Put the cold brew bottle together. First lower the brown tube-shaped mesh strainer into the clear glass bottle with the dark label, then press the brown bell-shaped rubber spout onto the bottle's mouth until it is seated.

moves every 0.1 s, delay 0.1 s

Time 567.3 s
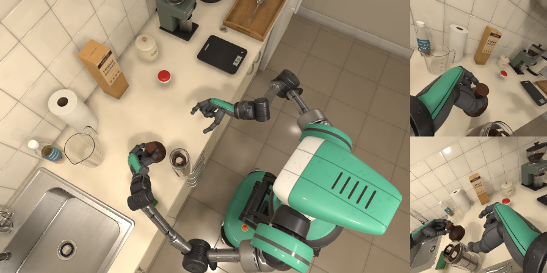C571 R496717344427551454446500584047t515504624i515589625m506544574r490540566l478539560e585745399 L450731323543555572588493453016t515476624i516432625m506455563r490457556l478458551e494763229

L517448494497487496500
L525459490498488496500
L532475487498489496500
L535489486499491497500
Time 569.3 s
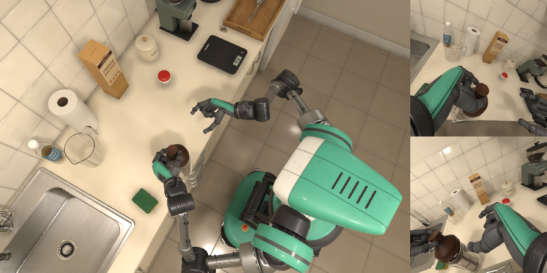C571 R496717344427551454446500584047t515504624i515589625m506544574r490540566l478539560e585745399 L472718315529554579596482477016t515476624i516432625m506455563r490457556l478458551e492757223

L508503498501500504500
L509503499502500508500
L508505499502500510500
L506506499502500510500
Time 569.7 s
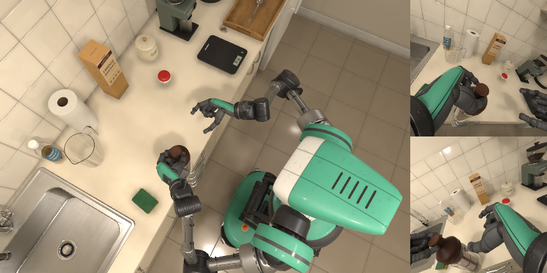C571 R496717344427551454446500584047t515504624i515589625m506544574r490540566l478539560e585745399 L475719315525555580597490477016t515476624i516432625m506455563r490457556l478458551e494759220

L503504500501501506500
hold
L500501501500500500500
hold
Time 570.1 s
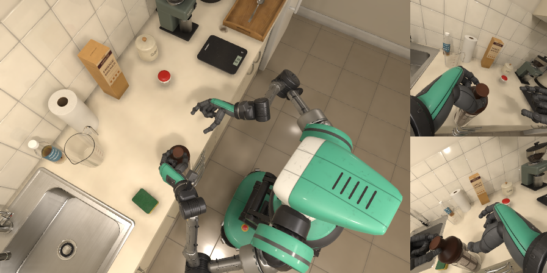C571 R496717344427551454446500584047t515504624i515589625m506544574r490540566l478539560e585745399 L476720314521556580597498477016t515476624i516432625m506455563r490457556l478458551e495761218

hold
L501503500500500501500
L501508500501500502500t504484496i501515496
L501510500
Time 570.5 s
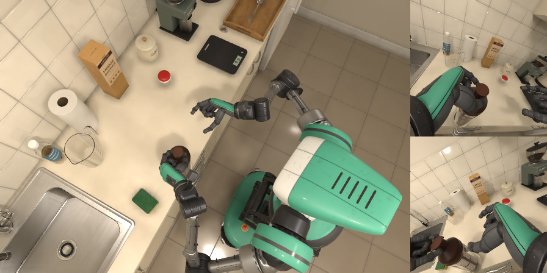C571 R496717344427551454446500584047t515504624i515589625m506544574r490540566l478539560e585745399 L476722315520556581597499477016t515476624i516432625m506455563r490457556l478458551e495762217

L500509500
L500508500
L500508500
L501511500
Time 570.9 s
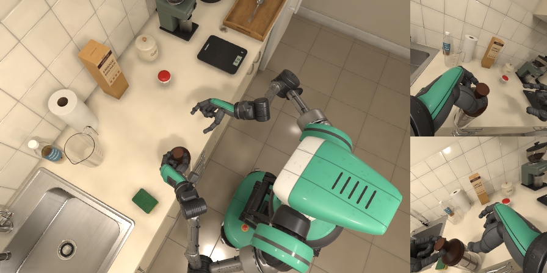C571 R496717344427551454446500584047t515504624i515589625m506544574r490540566l478539560e585745399 L476724315519555581597500477016t517475624i515432625m506455563r490457556l478458551e497765215

L501512501t499485496
L500513501
L500514502t495485497
L501514502
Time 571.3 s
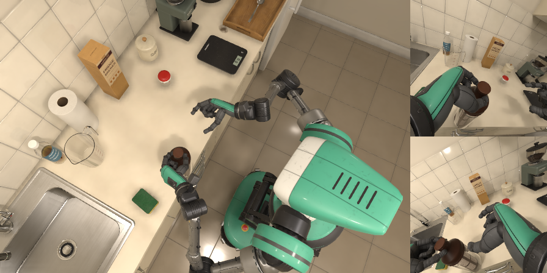C571 R496717344427551454446500584047t515504624i515589625m506544574r490540566l478539560e585745399 L476727314519554582597501477017t520475624i516431625m506455563r490457556l478458551e498766214

hold
hold
hold
L500505502
L500502502
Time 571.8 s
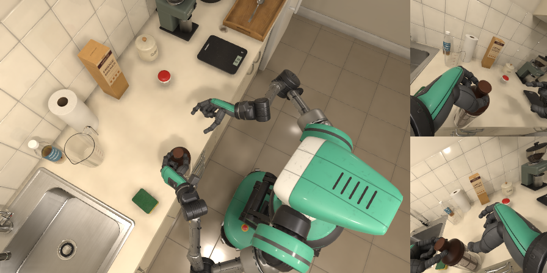C571 R496717344427551454446500584047t515504624i515589625m506544574r490540566l478539560e585745399 L476727314518554582597501477017t521475624i516430625m506455563r490457556l478458551e499767213

L500499503
L501498502t497485496
L501498502
L501498501
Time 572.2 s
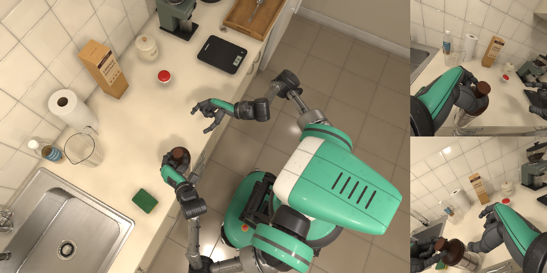C571 R496717344427551454446500584047t515504624i515589625m506544574r490540566l478539560e585745399 L476726315519555581597500477017t518475624i514431625m506455563r490457556l478458551e498766215

Lt501485496i503517496
hold
hold
L500500500t501492498i501509498
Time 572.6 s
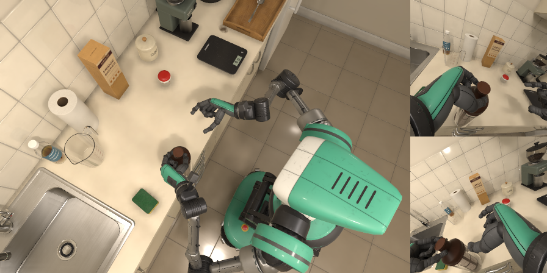C571 R496717344427551454446500584047t515504624i515589625m506544574r490540566l478539560e585745399 L476726315519555581597500477017t517475624i515431625m506455563r490457556l478458551e497765215

L500501500t499500500i499500500
Lt500501500i500499500
L500499499t500501500i500498500
L500495495t500502500i500498500
L498490490t500503500i500498500
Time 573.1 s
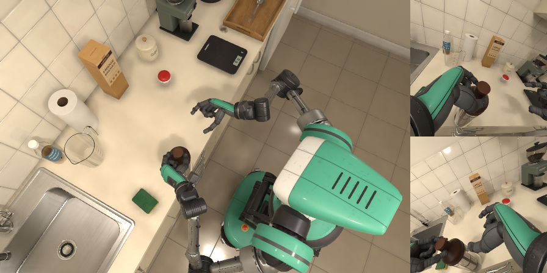C571 R496717344427551454446500584047t515504624i515589625m506544574r490540566l478539560e585745399 L476726315519555581597500477020t517477624i515428625m506455563r490457556l478458551e498766215

L496485483500499501500t499509500i500492500m500501504r500501504l500501501
L494482477500498501500t498514500i500487500m500500506l500502505
L490480470500496500500t498513500i500487500m500500506r500502507l500501504
L487481465500494500500t499509500m500500506l500501503
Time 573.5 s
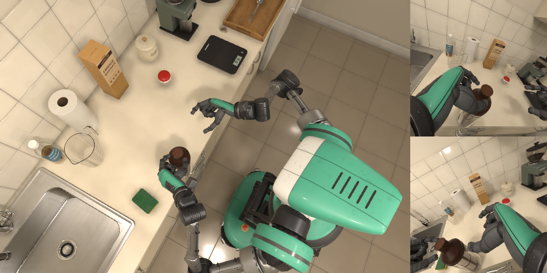C571 R496717344427551454446500584047t515504624i515589625m506544574r490540566l478539560e585745399 L475721309518555581598501478031t516485624i514421626m506456566r490458559l478460553e497763212

L485484464500493500500m500501505r500500503l500500502
L484487465500493500500m500501504r500500502
L484489469500494500500r500500502l501500502
L486491472499495500500
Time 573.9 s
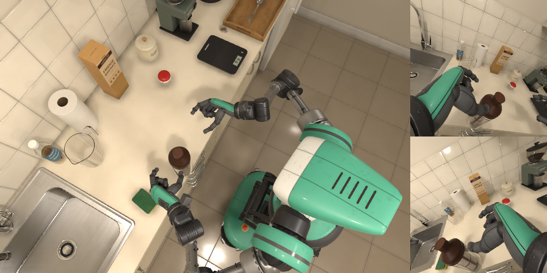C571 R496717344427551454446500584047t515504624i515589625m506544574r490540566l478539560e585745399 L469714295511555583599500487043t515494624i514413625m506457573r490459563l478460556e499760205

L488493477499496500500r500500502l500500502
L490494481500496500500r500501501l500500502
L494497489
L498499495
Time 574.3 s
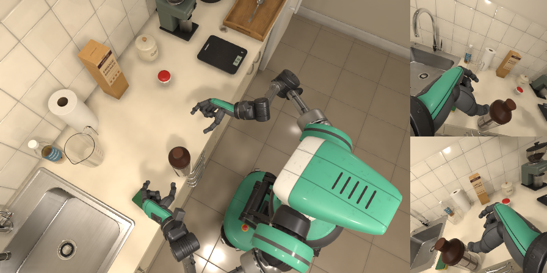C571 R496717344427551454446500584047t515504624i515589625m506544574r490540566l478539560e585745399 L463711285506555583600500493044t515494624i514413625m506457574r490459566l478460559e500758201

hold
hold
hold
hold
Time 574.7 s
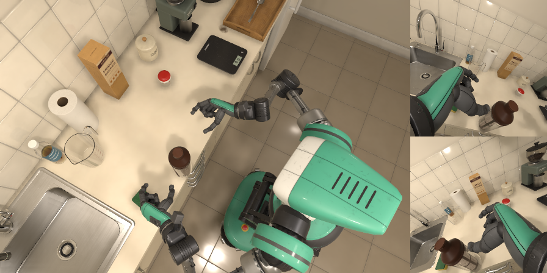C571 R496717344427551454446500584047t515504624i515589625m506544574r490540566l478539560e585745399 L463711284505555583600500494044t515494624i514413625m506457574r490460566l478460559e501758200

hold
hold
hold
hold
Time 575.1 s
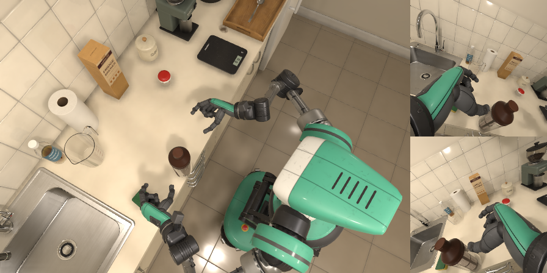C571 R496717344427551454446500584047t515504624i515589625m506544574r490540566l478539560e585745399 L463711284505555583600500494044t515494624i514413625m506457574r490460566l478460559e501758200

hold
hold
hold
hold
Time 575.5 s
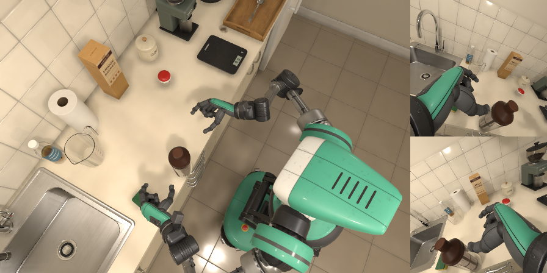C571 R496717344427551454446500584047t515504624i515589625m506544574r490540566l478539560e585745399 L463711284505555583600500494044t515494624i514413625m506457574r490460566l478460559e501758200

done
